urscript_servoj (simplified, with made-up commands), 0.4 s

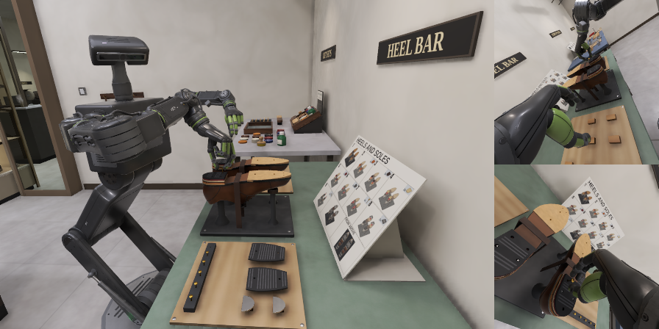R joints 95 30 -80 124 61 -101 71, 426 -70 1013, 5 -21 -98, 97 23 0, 12, tips 15 33 124, 23 60 125, 7 60 125, -10 40 66, -21 39 60. L joints 74 111 -70 126 142 -52 -57, 314 318 1032, 19 -29 -94, -51 79 -34, 67, tips 15 -6 124, 24 -88 126, 7 -87 126, -10 -41 66, -22 -39 59. Torso joints 381. Base. Camera 771 -802 1285, -31 89 -32, 95 32 -4
right: servoj([1.6521, 0.5207, -1.4032, 2.1643, 1.0613, -1.7566, 1.2472])
right: rq_move(223)
right: set_thumb([0.015, 0.033, 0.124])
right: set_index([0.023, 0.060, 0.125])
right: set_middle([0.007, 0.060, 0.125])
right: set_ring([-0.010, 0.040, 0.066])
right: set_little([-0.021, 0.039, 0.060])
left: servoj([1.2912, 1.9392, -1.2134, 2.1933, 2.4863, -0.9018, -0.9968])
left: rq_move(78)
left: set_thumb([0.015, -0.006, 0.124])
left: set_index([0.024, -0.088, 0.126])
left: set_middle([0.007, -0.087, 0.126])
left: set_ring([-0.010, -0.041, 0.066])
left: set_little([-0.022, -0.039, 0.059])
set_torso([0.381])
set_base([0.000, 0.000, 0.0000])

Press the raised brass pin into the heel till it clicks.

right: servoj([1.6652, 0.5541, -1.3655, 2.1814, 1.1069, -1.7613, 1.2343])
right: rq_move(224)
right: set_thumb([0.015, 0.034, 0.124])
left: servoj([1.2911, 1.9391, -1.2128, 2.1939, 2.4858, -0.9014, -0.9957])
left: set_thumb([0.015, -0.007, 0.124])
left: set_middle([0.007, -0.088, 0.126])
left: set_little([-0.021, -0.040, 0.059])
